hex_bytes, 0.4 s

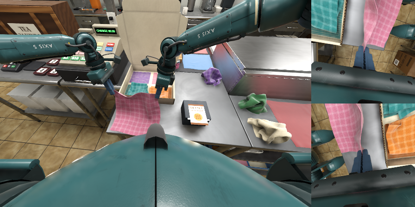R 9 358 329, -22 97 -13, 10 15 98, 2. L -207 356 351, 19 97 -18, -10 -16 -98, 2. Base. Head 0 52. Camera 496, 0 79 62, 100 0 0

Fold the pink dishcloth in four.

7D58CB8A17488077DCFFF7DA72C8A98CE7F4830FFF800800800800800
